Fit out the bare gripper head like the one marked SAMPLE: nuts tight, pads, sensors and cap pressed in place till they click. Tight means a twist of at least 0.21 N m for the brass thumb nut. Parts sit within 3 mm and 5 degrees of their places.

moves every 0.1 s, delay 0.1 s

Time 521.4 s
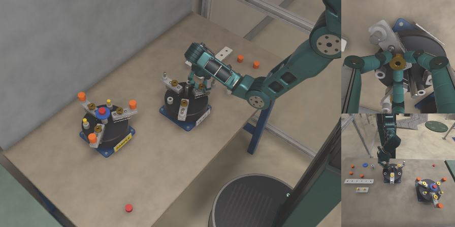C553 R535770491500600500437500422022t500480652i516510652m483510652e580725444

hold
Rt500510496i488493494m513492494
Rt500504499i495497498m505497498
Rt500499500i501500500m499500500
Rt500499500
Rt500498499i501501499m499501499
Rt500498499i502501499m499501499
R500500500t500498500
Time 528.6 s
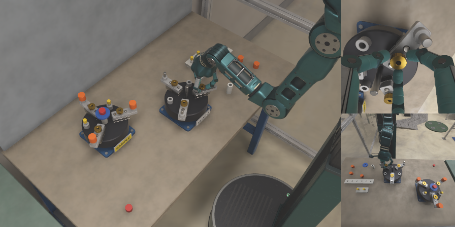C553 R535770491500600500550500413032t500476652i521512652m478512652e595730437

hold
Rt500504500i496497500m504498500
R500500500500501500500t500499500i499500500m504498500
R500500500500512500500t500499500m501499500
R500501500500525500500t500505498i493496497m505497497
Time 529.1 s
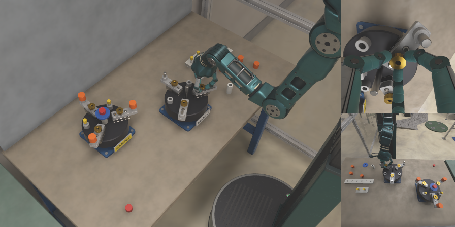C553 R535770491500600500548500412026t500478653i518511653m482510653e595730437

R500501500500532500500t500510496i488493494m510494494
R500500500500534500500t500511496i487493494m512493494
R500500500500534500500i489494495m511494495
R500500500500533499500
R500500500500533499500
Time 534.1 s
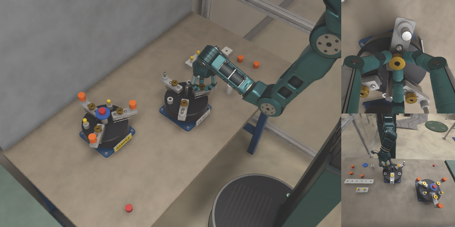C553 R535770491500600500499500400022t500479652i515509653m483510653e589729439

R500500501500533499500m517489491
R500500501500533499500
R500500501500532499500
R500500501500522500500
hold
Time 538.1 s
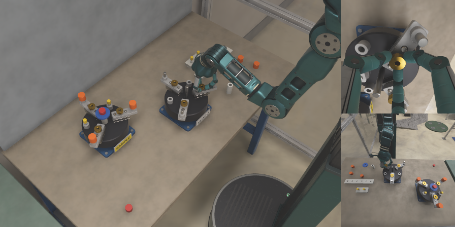C553 R535771491500600499536500407023t500479652i516509652m483510652e594730437

R500500500500533499500
R500500500500533500500
R500500500500534500500
R500500501500534499500
R500500501500533499500
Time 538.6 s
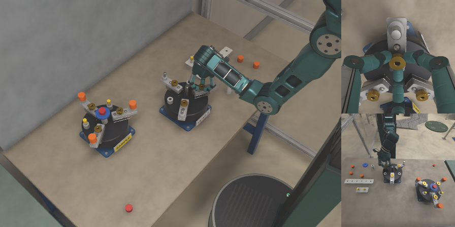C553 R535771491499600500476500403023t500479652i516509652m483510652e587728440

R501500501500533499500t500509496i489495495m512494494
R501500501500529500500t500510496i488494494m513493494
R501500501500517500500t500511495i486493493m515492493
Rt500512494i485492492m517491491
Ri485492492m517491491
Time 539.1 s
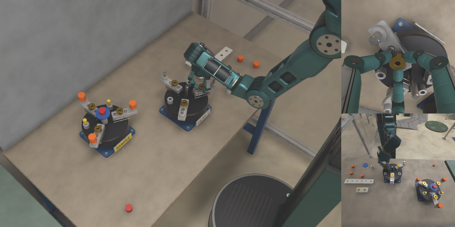C553 R535771491500600500436500423022t500480652i516509652m483510652e580725444

Ri485492492m517491491
Rt500508497i490495495m511494495
Rt500502499i498499499m503499499
R501499501500500500500t500499500i501500500m499500500
Rt500499500i501501500m499501500
R501500500t500498500i501501500m499501500
Rt500498500i501501500m499501500
hold
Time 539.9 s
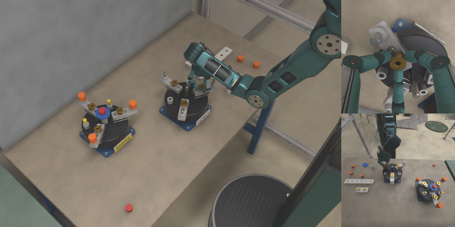C553 R535770491500600500435500424027t500478652i518510652m480511653e580725444

Rm500500499
R500500500m500500499
Rt500501500
R500499500500495500500
R500499500500480500500
R500500500500465500500
R500500499500459500500t500499500i502501500m499501500
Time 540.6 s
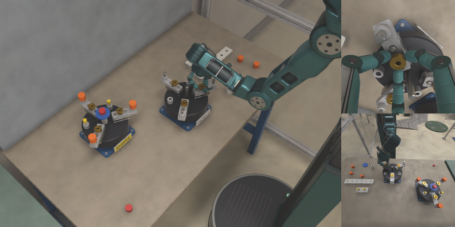C553 R535770491500600500451500413028t500477652i519511652m480512652e581726443

R500500499500458500500t500498500
R500500500500458500500i502501500
R500500500500458501500
R500500501500459501500
R500500501500463501500
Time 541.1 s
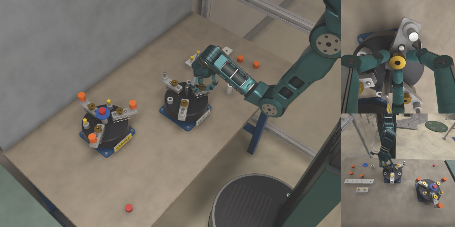C553 R535770491500600500525499403032t500476652i521512652m479512652e591729438

R501500501500478500500
R501500500
hold
hold
Rt500503500i497498500m503499500
Rt500504500i496498500m503498500
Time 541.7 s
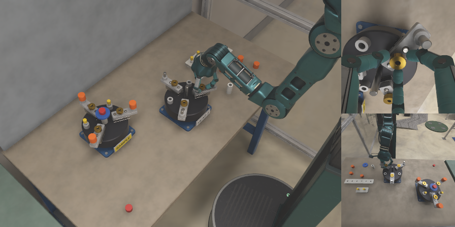C553 R535770491500600500550499414032t500476652i521512652m479512652e594730437

Rm503498500
Ri496498500m504498500
Rt500499500i496498500m504498500
Rt500501499i498499499m502499499
Rt500507497i492496496m507496496
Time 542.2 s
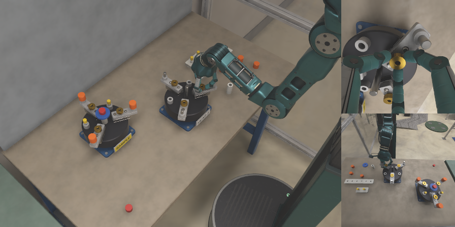C553 R535770491500600500550499413025t500478652i517510653m482510653e594730437

Rt500512495i487492492m513492492
R500500500500504500500t500513495i485491491m515491492
R500500500500516500500
R500499500500527500500
R500499500500533500500
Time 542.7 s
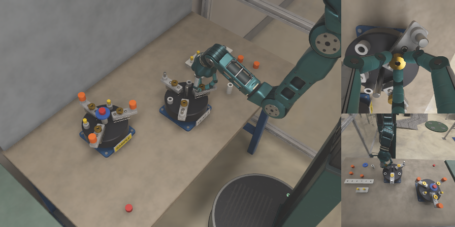C553 R535770491500600499536499407022t500480652i516509651m483510652e594730438

R499499500501534500500
R500499500501534500500
R500499500500533500500
R500499500499533499500
R500499500500533499500
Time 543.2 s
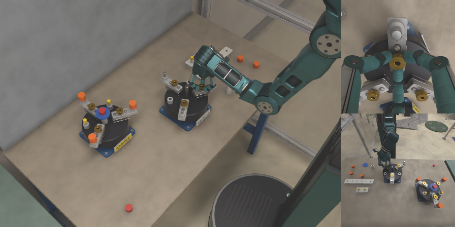C553 R535770491499600500477500403022t500480652i516509651m483510652e587728440

R500499501500534500500
R500499501500530500500
R501499501500517500500
hold
hold
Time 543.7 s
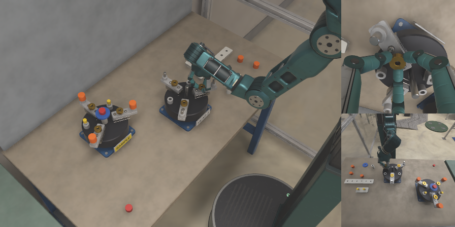C553 R535770491500600500436500423022t500480652i516509651m483510652e580725444

Rt500507497i491494495m510494495
Rt500502499i498499499m502498499
Rt500499500i501500500m499500500
Rt500499500i501501500m499501500
Rt500498500i501501500m499501500
Rt500498500
R500500500t500499500
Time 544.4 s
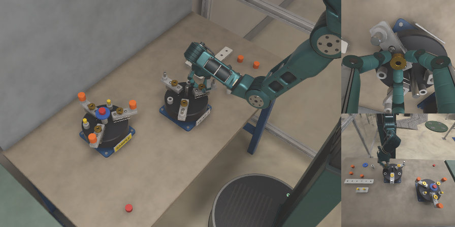C553 R535770491500600500436500423027t500478652i518511652m480511652e580725444

Rm500500499
R500500500500495500500
R500500500499480500500
R500500499499466500500
R500500499500459500500
R501500500501458500500
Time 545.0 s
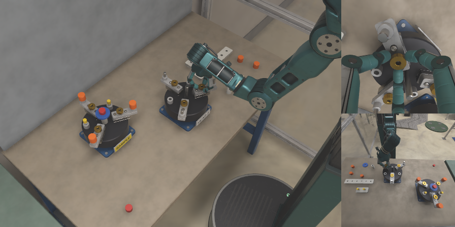C553 R535770491500600499458499409028t500477652i519511652m480511651e583727442

R500500500501459500500t500499500i502501500m499501501
R500500500500459501500
R500500500500458501500
R500500500500463501500t500499500
R500500500500479500500i501501500
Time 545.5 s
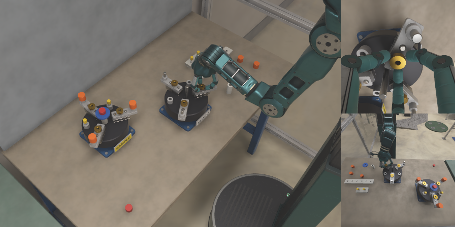C553 R535770491500600500533500406031t500476652i520512652m479512652e593730438

R500500501500493500500
hold
hold
Rt500503500i497498500m503498500
Rm504498500
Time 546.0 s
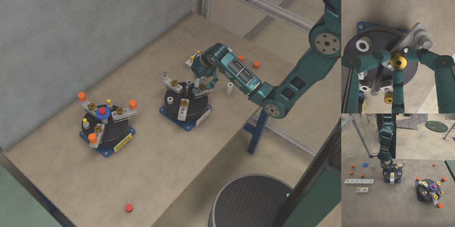C553 R535770492500600500550500413032t500476652i521512652m479512652e594730438

Rt500504500i496498500m504498500
Rt500504500i496498500m504498500
Rm500500499
Rt500502499i496497498m506497497
Rt500507496i490494494m512493494
Rt500508496i489494494m513493494
R500500500500504500500
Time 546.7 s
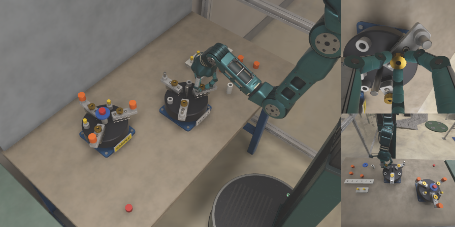C553 R535770491500600500550500413024t500480652i517510652m482510652e594730437

R501500500500516500500
R501500500500528500500m511494495
R501500500500533500500
R500500500500533499500
R500500500500533499500
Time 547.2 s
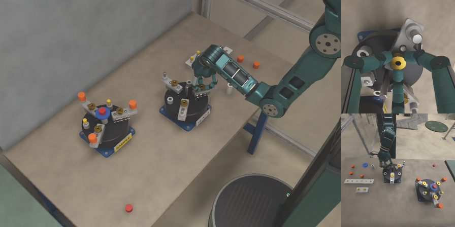C553 R535770491500600500518500402023t500480652i517510652m483510652e592729438

R500499500500534500500
R501499500500534500500
R500500500500533499500
R500499500500533499500
R500499500500529500500
